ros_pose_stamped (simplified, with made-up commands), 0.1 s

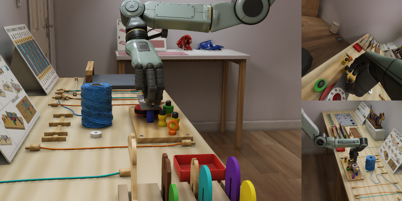R 599 129 87, -1 0 -100, -35 94 0, 36, tips 19 29 148, 31 84 150, 9 84 150, -13 48 80. Camera 514 1228 318, 7 -97 -21, -100 -8 1
pose: {position: {x: 0.5990, y: 0.1293, z: 0.0874}, orientation: {x: 0.178, y: -0.984, z: 0.001, w: 0.004}}
gripper: {position: 0.0358}
thumb: {thumb_x: 0.0190, thumb_y: 0.0287, thumb_z: 0.1485}
index: {index_x: 0.0308, index_y: 0.0835, index_z: 0.1497}
middle: {middle_x: 0.0085, middle_y: 0.0837, middle_z: 0.1499}
ring: {ring_x: -0.0135, ring_y: 0.0484, ring_z: 0.0796}

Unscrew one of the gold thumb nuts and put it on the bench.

pose: {position: {x: 0.5979, y: 0.1292, z: 0.0865}, orientation: {x: 0.014, y: -1.000, z: 0.001, w: 0.000}}
gripper: {position: 0.0357}
thumb: {thumb_x: 0.0190, thumb_y: 0.0288, thumb_z: 0.1485}
index: {index_x: 0.0313, index_y: 0.0833, index_z: 0.1497}
middle: {middle_x: 0.0085, middle_y: 0.0838, middle_z: 0.1498}
ring: {ring_x: -0.0134, ring_y: 0.0484, ring_z: 0.0797}
